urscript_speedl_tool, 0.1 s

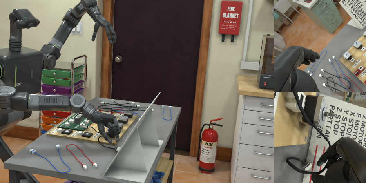R -71 589 1449, 41 60 -68, 86 0 52, 7, tips 15 31 124, 15 64 126, 6 44 76, -10 40 66, -22 39 59. L -179 237 2003, 0 100 0, -88 0 48, 96, tips 15 12 123, 21 -106 124, 4 -106 125, -13 -107 122, -28 -104 102. Base. Camera 1498, 1 25 97, 100 -5 0

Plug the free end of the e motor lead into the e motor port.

speedl(in_tool([0.000, 0.000, 0.000, 0.00, 0.00, 0.00]), a=5) # right
rq_move(234) # right
set_thumb([0.000, 0.000, 0.000]) # right
set_index([0.000, 0.000, 0.000]) # right
set_middle([0.001, 0.005, -0.014]) # right
set_ring([0.000, 0.000, 0.000]) # right
set_little([0.000, 0.000, 0.000]) # right
speedl(in_tool([0.000, 0.000, 0.000, 0.00, 0.00, 0.00]), a=5) # left
rq_move(0) # left
set_thumb([0.000, 0.000, 0.000]) # left
set_index([0.000, 0.000, 0.000]) # left
set_middle([0.000, 0.000, 0.000]) # left
set_ring([0.000, 0.000, 0.000]) # left
set_little([0.000, 0.000, 0.000]) # left
set_base([0.000, 0.000, 0.00])
